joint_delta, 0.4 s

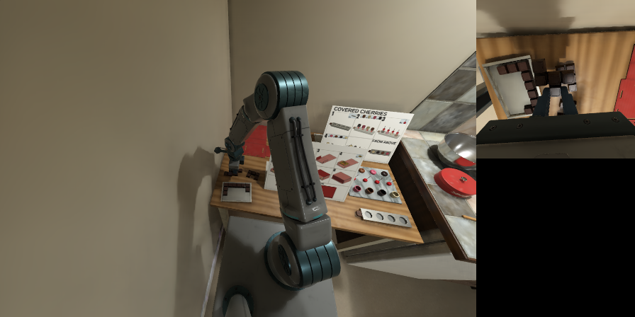R joints -21 44 13 114 -23 24 -39, 449 239 81, 0 0 -100, 100 0 0, 20. Torso joints 614. Base. Head 8 54. Camera -4 160 816, 58 8 -81, 14 -99 0

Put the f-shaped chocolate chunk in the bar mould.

R404457455643476389566497 B500500500
